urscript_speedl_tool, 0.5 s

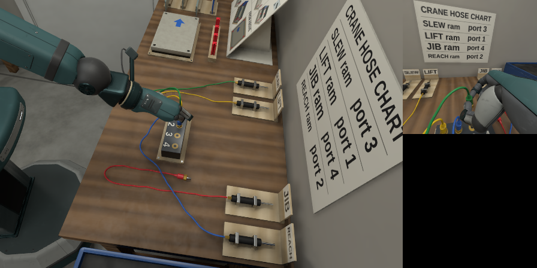R 6 519 415, 44 78 44, 79 -11 -60, 3, tips 18 34 106, 18 59 107, 6 45 63. Camera 653, 10 83 56, 99 -11 0

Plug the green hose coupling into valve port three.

speedl(in_tool([-0.071, -0.001, 0.064, -0.03, 0.18, 0.29]), a=5)
rq_move(254)
set_thumb([-0.003, 0.002, -0.001])
set_index([0.000, 0.000, 0.000])
set_middle([0.000, 0.000, 0.000])
